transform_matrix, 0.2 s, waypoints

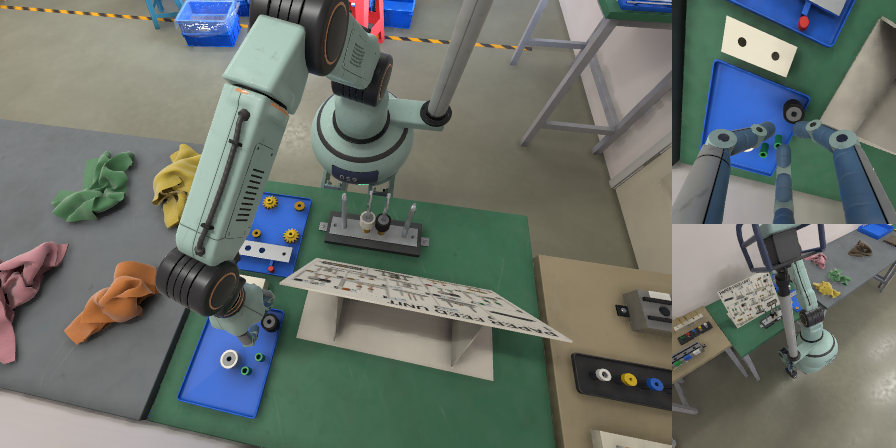R 531 -130 860, -1 1 -100, 16 99 0, 24, tips 0 -20 147, 17 10 147, -17 9 146. Base. Camera 626 71 1484, -47 -11 -88, -18 98 -3
matrix: -0.987 0.158 -0.013 0.531 0.158 0.987 0.006 -0.130 0.014 0.004 -1.000 0.860; gripper: 0.024; thumb: 0.000 -0.020 0.147; index: 0.017 0.010 0.147; middle: -0.017 0.009 0.146
base: 0.000 0.000 0.000

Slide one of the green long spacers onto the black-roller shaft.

matrix: -0.992 0.125 0.002 0.574 0.125 0.992 0.003 -0.123 -0.002 0.003 -1.000 0.841; middle: -0.017 0.010 0.146
